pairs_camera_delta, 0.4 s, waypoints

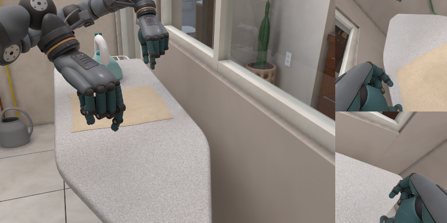R -122 18 623, 1 90 43, 89 19 -42, 25, tips 15 19 124, 15 74 126, 6 43 74, -10 40 66, -22 39 59. L -55 -149 1003, 0 90 43, -38 -39 84, 25, tips 15 -19 124, 15 -74 126, 6 -43 74, -10 -40 66, -21 -39 60. Camera 1304, -1 -90 -43

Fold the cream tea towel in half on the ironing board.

R: position x=+0 y=+0 z=+0 rotation rx=+0.0 ry=+0.0 rz=-0.1 grip=+3 thumb thumb_x=+0 thumb_y=-2 thumb_z=+0 index index_x=+0 index_y=+2 index_z=+0 middle middle_x=+1 middle_y=+0 middle_z=+0 ring ring_x=+0 ring_y=+0 ring_z=+0 little little_x=+0 little_y=+0 little_z=+0 | L: position x=+20 y=+63 z=+38 rotation rx=+0.3 ry=+5.6 rz=+2.5 grip=+3 thumb thumb_x=+0 thumb_y=+2 thumb_z=+0 index index_x=+0 index_y=-2 index_z=+0 middle middle_x=+0 middle_y=+0 middle_z=+0 ring ring_x=+0 ring_y=+0 ring_z=+0 little little_x=+0 little_y=+0 little_z=+0
